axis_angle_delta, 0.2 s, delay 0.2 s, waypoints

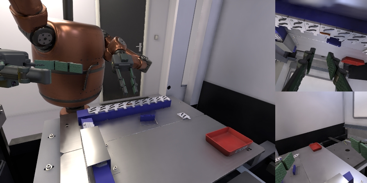R 452 -481 248, 95 30 -7, 30 -95 12, 138. L 490 -193 114, 51 -59 -62, 76 65 0, 34. Camera 691 -730 332, -27 89 -37, 95 31 6

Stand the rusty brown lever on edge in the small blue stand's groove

right position: 0.0 0.0 0.1; rotation: -0.27 -0.77 -0.58 0.1
left position: -0.6 0.3 -2.5; rotation: -0.74 -0.68 0.05 17.0
